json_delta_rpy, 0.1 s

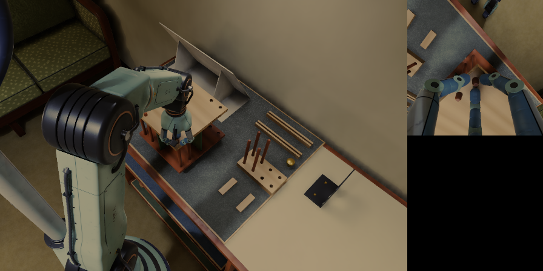R 364 190 1069, -3 1 -100, -26 96 2, 19, tips 0 -18 147, 15 9 146, -15 9 147. Base. Camera 62 -248 1876, 38 40 -83, 73 -69 0

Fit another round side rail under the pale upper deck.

{"arm": {"position": {"x": 8.0, "y": -7.6, "z": 9.9}, "grip": 0.18}}
